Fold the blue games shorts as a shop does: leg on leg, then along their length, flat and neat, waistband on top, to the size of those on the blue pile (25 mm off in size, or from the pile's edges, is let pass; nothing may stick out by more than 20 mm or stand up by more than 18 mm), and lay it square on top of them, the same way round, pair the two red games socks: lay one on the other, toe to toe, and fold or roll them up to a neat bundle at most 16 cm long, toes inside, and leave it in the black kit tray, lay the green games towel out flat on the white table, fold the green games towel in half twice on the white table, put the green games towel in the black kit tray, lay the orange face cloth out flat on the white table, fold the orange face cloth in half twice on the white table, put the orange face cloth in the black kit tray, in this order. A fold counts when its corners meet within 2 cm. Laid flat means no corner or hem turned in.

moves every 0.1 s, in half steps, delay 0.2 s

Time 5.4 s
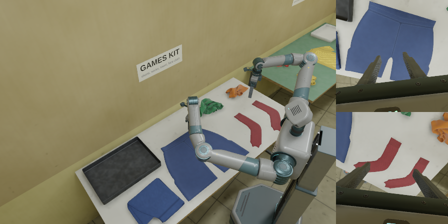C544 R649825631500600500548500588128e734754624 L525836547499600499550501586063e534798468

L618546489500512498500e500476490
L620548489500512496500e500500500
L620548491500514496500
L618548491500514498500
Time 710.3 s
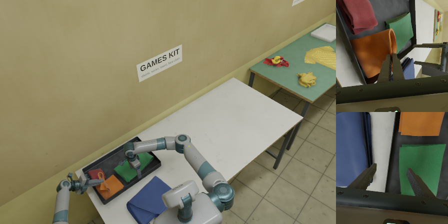C544 R420876489500600500439500579091e505810496 L365873473564562546550421536005e345829359

L531518515481494526500
L529518514481496526500
L527518513481496526500
L525520512478496527500
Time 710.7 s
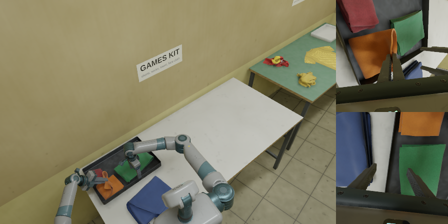C544 R419876489500600500439500579091e505810496 L370877476552575540559434546005e345825363

L524520511478496527500
L521518512479496525500
L522520510481498526500
L520518509481498526500
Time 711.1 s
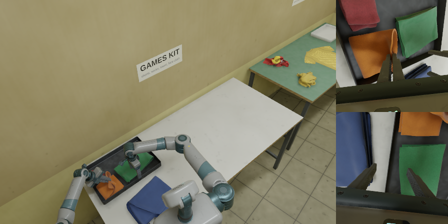C544 R419876489500600500439500579091e504810496 L374880478539586531567450555005e346821370

L517518507482498524500
L515514506484498521500
L510512503487498515507e516486546
L508506502491498511500
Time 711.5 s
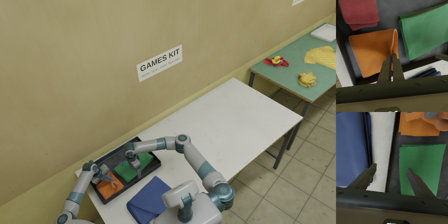C544 R420876489500600500439500579091e504810496 L377884480525595521573468561005e349818381

L504504500
L504500497498500503500
L503498499
hold
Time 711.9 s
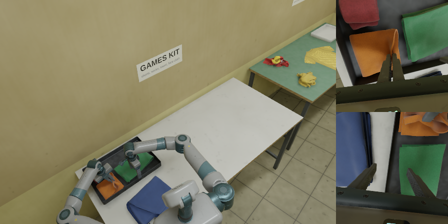C544 R420876489500600500439500579091e504810496 L378886480520596517574473562005e350816384

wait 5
L499494497
L494486494
L488476489502502497500
L484468484503504495500
